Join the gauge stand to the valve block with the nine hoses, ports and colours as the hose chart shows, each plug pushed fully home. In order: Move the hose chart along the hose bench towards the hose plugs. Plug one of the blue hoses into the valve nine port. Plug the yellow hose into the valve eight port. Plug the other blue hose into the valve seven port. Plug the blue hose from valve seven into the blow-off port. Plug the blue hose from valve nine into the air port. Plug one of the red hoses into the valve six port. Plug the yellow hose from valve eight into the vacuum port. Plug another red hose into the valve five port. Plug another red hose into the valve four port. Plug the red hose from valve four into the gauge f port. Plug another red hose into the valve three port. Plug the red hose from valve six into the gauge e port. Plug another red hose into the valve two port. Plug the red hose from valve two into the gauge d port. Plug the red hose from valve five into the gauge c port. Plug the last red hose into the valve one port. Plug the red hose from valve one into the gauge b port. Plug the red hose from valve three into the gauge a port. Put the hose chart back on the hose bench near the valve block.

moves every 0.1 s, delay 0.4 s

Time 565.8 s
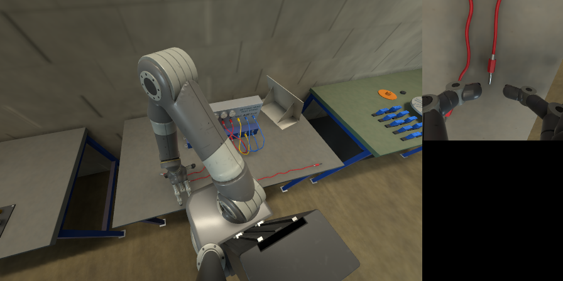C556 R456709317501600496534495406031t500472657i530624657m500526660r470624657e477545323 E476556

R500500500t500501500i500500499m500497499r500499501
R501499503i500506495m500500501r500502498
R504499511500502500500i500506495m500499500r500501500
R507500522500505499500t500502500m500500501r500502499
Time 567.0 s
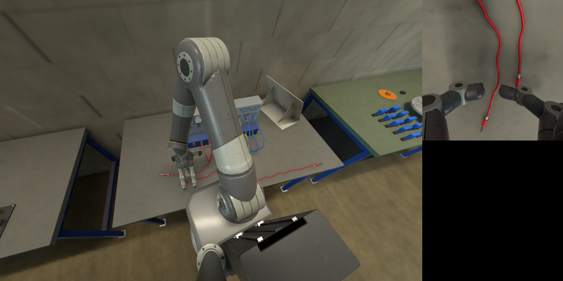C556 R465706340502600495517494402021t500476657i530623659m500520660r470621659e495544334 E476556

R510500517500505500500
R506500511
R502500504501501500500
hold
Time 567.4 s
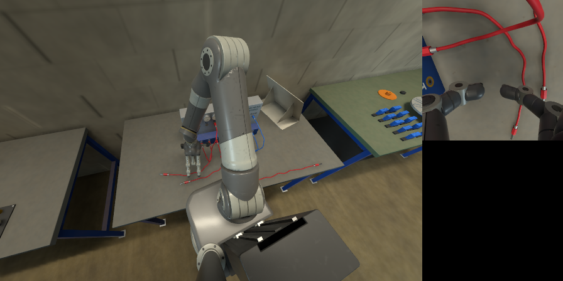C556 R474706356500600494503494400022t500476658i530625657m500522660r470625656e508546341 E476556

R500500500
hold
B498500503
B490500515
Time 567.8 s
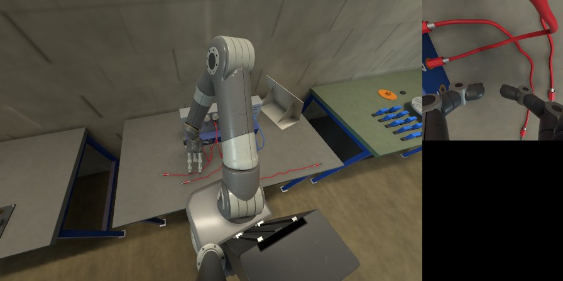C556 R476706360500600495499495400022t500476658i530625657m500522660r470625656e512546343 E476556

B478499534
R500499497 B468498555
B462497566
R499500499 B461497567
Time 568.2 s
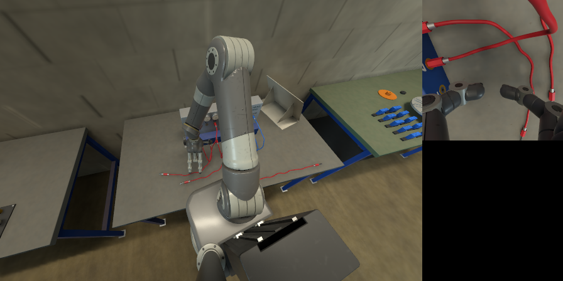C557 R476706359500600495499495400022t500476658i530625657m500522660r470625656e511546343 E476556

B465497561
B473498548
B484498529
R501500502
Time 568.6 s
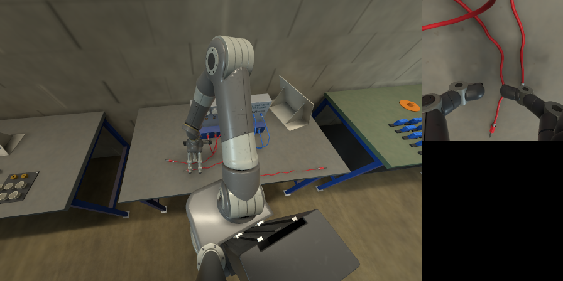C556 R476706360500600495499495400022t500476658i530625657m500522660r470625656e513546346 E476556

hold
hold
R500500500
hold
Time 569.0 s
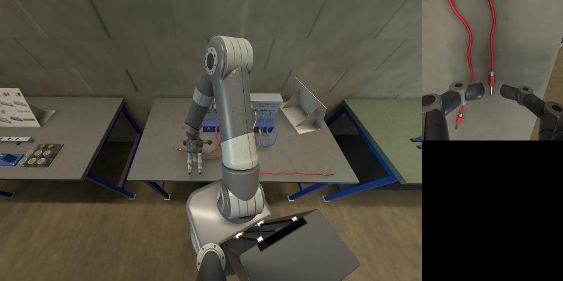C556 R476706360500600495499495400023t500476658i530625657m500522660r470625656e511546344 E476557

hold
hold
hold
R500506499t500504500m500497500 B500500500
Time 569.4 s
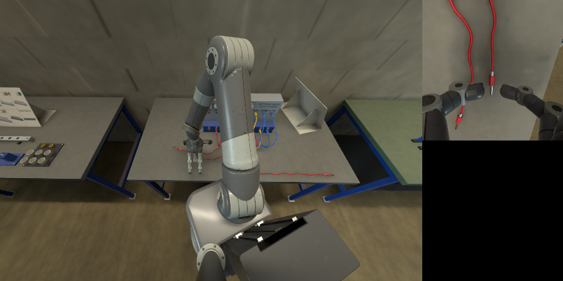C556 R476706360500600495499495400023t500476658i530625657m500522660r470625656e511546343 E476556

R501512499t500504498i500498502m500494497r500498502
R501517499t500503500i500499500m500497500r500500501
R500520499t500504498i500497502m500493497r500497503
R500522499t500501501i500501499m500501501r500500499
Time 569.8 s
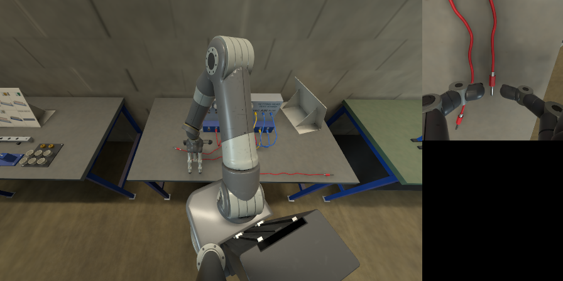C556 R476706360500600495499495400022t500476658i530625657m500522660r470625656e511546343 E476556

R500522499t500502499i500499501m500495498r500498501
R500518499t500499501i500502499m500503502r500502498
R500514499r500505496
R501510499r500505496
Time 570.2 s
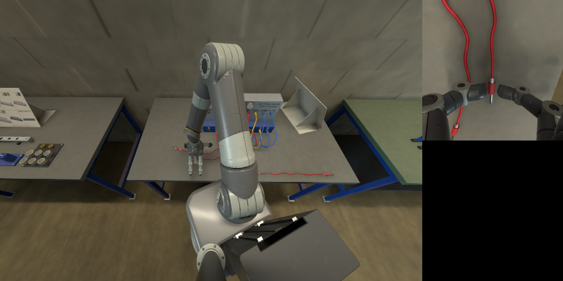C556 R476714359500600495499495400013t500480657i530622658m500516659r470624658e507551347 E476556

R500507499r500504496
R500503500m500501500r500501499
Rr500501499
Rt500499501r500503497
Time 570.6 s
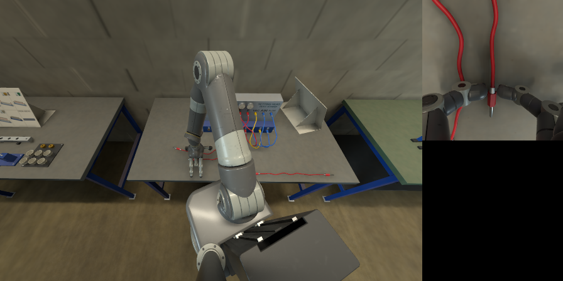C556 R476722359500600495499495400014t500480657i530625657m500517660r470623659e501557351 E476556

Rt500504501m500496500r500502498
Rt500505501m500495500
Rm500495500
Rt500504500m500495500
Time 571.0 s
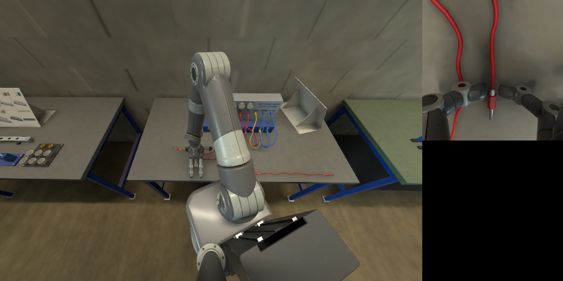C556 R476723359500600496499496400015t500480657i530625657m500518660r470623659e499558351 E476556

Rt500504500m500495500
Rt500504500m500495500
Rt500504500m500499500
Rt500504498m500493496r500502498
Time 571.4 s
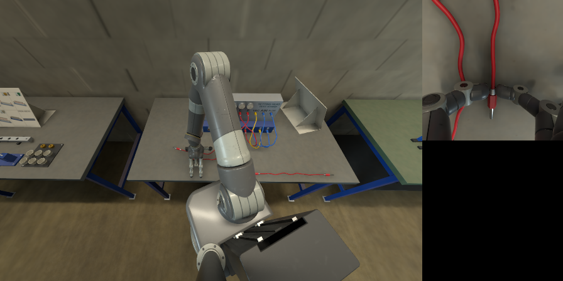C556 R476723359500600496499496400007t500483658i530625657m500514660r470622660e499558350 E476556

Rt500512493i500496503m500480487r500499501
Rt500516489i500493506m500473481r500496503
Rt500514491i500492507m500477484r500494504
R500499499t500512493i500492506m500481488r500495504
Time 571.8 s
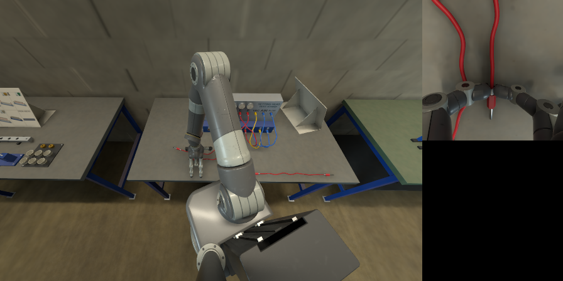C556 R476722359500600496499496400003t500485658i530625657m500511661r470622660e499558350 E476556

R500496499t500509495m500484491r500494505
R500491499t500507496i500498502m500488493r500494504
R500487499t500505497i500498501m500491495r500499500
R501486500t500503499m500494497r500504497
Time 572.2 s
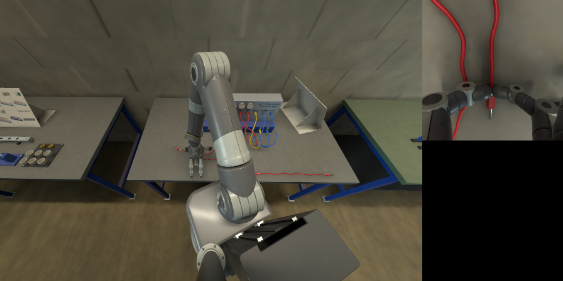C556 R476723359500600496499496400000t500486657i530618663m500509659r470616664e499558350 E476556

R500487500i500501499r500504497
R500490500i500504497m500494497r500503498
R500493500r500501499
Ri500503498
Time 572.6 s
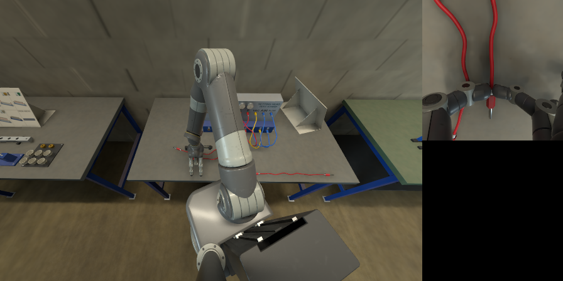C556 R476718359500600495499495400001t500485658i530613666m500509660r470612667e502555349 E476556

R500499500i500502498
R500500500r500501499
hold
R501499501
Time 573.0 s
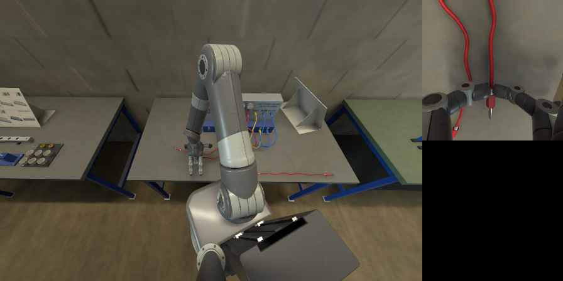C556 R476714359500600495499495400001t500485658i530615664m500510661r470616664e506552347 E476556

R503494504500504500500
R507489507501509500500
R512484512502514501500
R517480517503518501500t500505498i500500501m500493496
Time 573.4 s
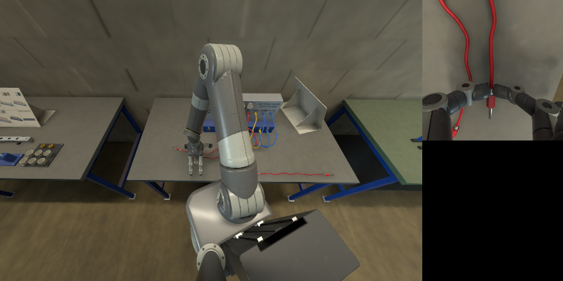C556 R477714359500600495499495400001t500485658i530617663m500510661r470617663e506552347 E476556

R522478523504522501500t500505497i500499501m500492495r500499501
R527477528504526500500
R530479531504527500500t500506497m500490495r500498502
R531481533504527500500i500498501m500490494r500498502
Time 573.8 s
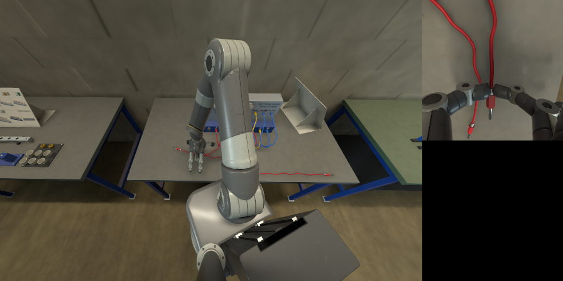C556 R480708363498600498483497402001t500485658i530617663m500510661r470617663e510548345 E476556

R531483534504527499500
R532484534503528499500t500507496i500498502m500488493r500501499
R530485535503527499500
R530486536504527498500t500508495i500498502m500487492r500502498
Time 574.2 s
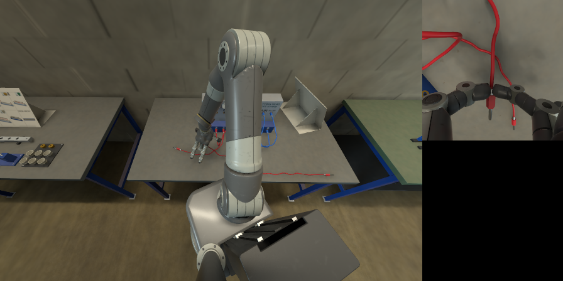C556 R492699376498600505446503416001t500485658i530616664m500509661r470616664e519541338 E476556

R529487536503527498500
R528488536503527498500t500509495m500486491r500504497
R526491533502525498500
R521493529502521498500t500510494i500499500m500484490r500503497
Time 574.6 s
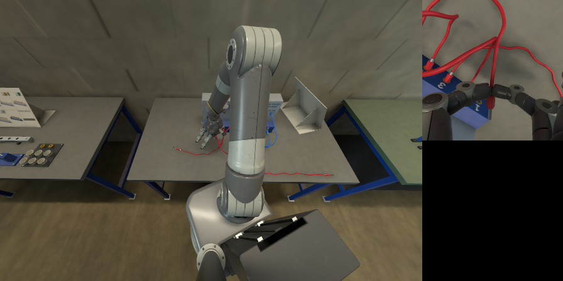C556 R506692391502600509416507446000t500485658i530614666m500509661r470614666e523539336 E476556

R516495524501517498500
R511497519501513498500t500510494i500498501m500483489
R508498514501509498500t500511494i500498502m500482489r500502498
R505499508501506499500
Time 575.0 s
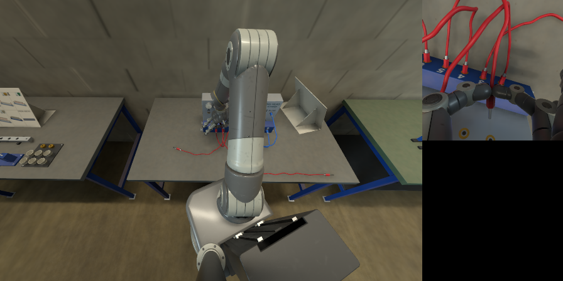C556 R518687406509599510402510483000t500486658i530612667m500509660r470616665e523541338 E476556

R502499503t500509495i500498501m500485491
R501500501t500507496i500500499m500488493r500506495
Rt500504498i500502498m500492496r500507494
Rt500503498i500505497m500494497r500509493
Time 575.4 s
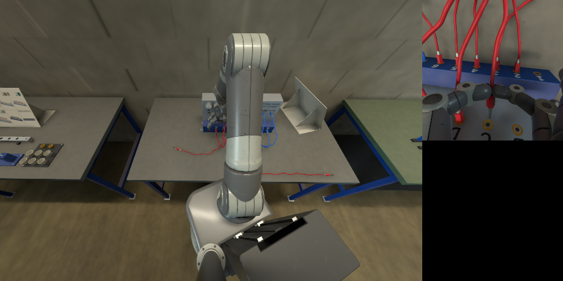C556 R523686414513599509401513502000t500486658i530611668m500509660r470610669e521544341 E476556

R499499500i500506496r500509493
R499497503499499501500t500504498r500509493
R499496507498498501500i500503498
R500498508498499501500
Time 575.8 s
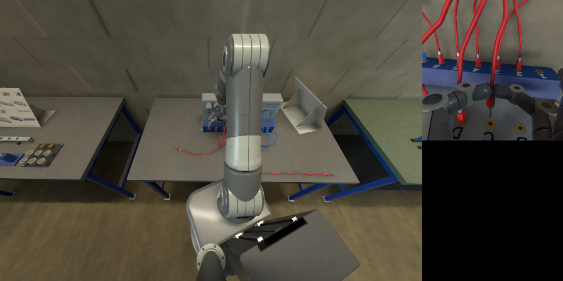C556 R524686415513599510401513503000t500486658i530610668m500509661r470610669e521544342 E476556

R501500507
R501500505501499500500
R500499504503498500500i500499501r500502498
R499496503508495499500
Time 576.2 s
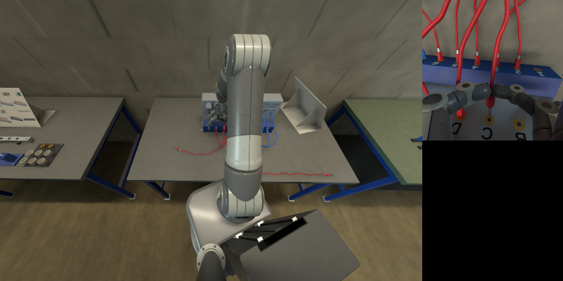C556 R523685416512599508401512501001t500485658i530616664m500509661r470617664e522545342 E476556

R499495503512492499500
R499495501514490500500i500500499
R500496502515490500500m500493496r500503497
R500498503512492500500t500505497i500499500m500492496r500503498
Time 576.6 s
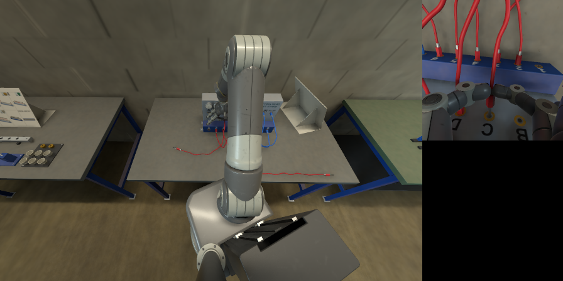C556 R524685419512599511401512499001t500485658i530616664m500509661r470617664e522546343 E476556

R499499506507495500500t500506496i500496503m500492495r500502498
R499500510504497500500m500491495r500502498
R499500514t500507496i500495504m500490495r500501499
R498499517i500495503m500490494
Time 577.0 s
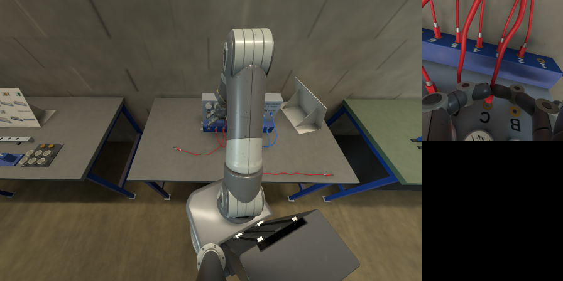C556 R523683420509594532402514488001t500485659i530615664m500509661r470614666e520541337 E476556

R498498517t500508496i500495503m500489494r500503498
R498498520t500508495i500495503m500488493r500502498
R499498521t500509495i500496503m500487493r500501499
R499498514i500495503m500486492
